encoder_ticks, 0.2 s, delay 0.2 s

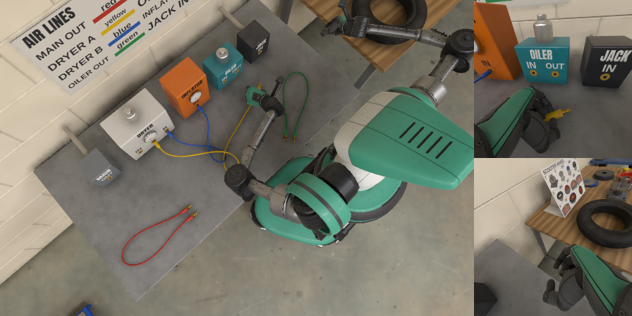R joints 14 95 -23 119 55 -56 133, 486 -413 158, 50 39 -77, 26 -92 -30, 13, tips 18 27 106, 17 67 107, 7 44 74, -10 40 66, -22 39 59. L joints 55 20 -82 94 9 -68 120, 519 -72 18, 23 -48 -85, -90 -44 1, 1, tips 17 -35 106, 18 -57 108, 7 -43 65, -9 -41 57, -21 -41 52. Torso joints 314. Base. Camera 124 448 1347, 17 -17 -97, -69 -72 1
2209,3133,1788,3397,2669,1407,3561,13,18,27,106,17,67,107,7,44,74,-10,40,66,-22,39,59,2679,2271,1112,3112,2156,1273,3417,1,17,-35,106,18,-57,108,7,-43,65,-9,-41,57,-21,-41,52,314,0,0,2048

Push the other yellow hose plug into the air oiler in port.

2209,3133,1789,3397,2669,1406,3561,13,18,27,106,17,67,108,7,44,75,-10,40,66,-21,40,58,2690,2217,1211,3095,2239,1058,3544,0,20,-58,91,24,-35,92,7,-44,63,-10,-42,57,-22,-42,51,313,0,0,2048
